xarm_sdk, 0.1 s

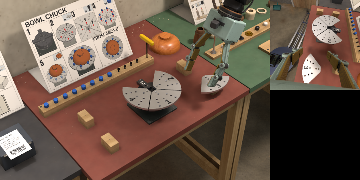R 534 158 120, -7 48 -87, 99 16 1, 114. Camera -531 977 1192, 67 -34 -65, -47 -88 -3
arm.set_servo_cartesian([534.0, 157.7, 119.8, 179.5, -29.2, 99.5])
arm.set_gripper_position(549)

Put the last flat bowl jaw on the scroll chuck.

arm.set_servo_cartesian([538.7, 110.4, 101.8, 180.0, -28.1, 99.4])
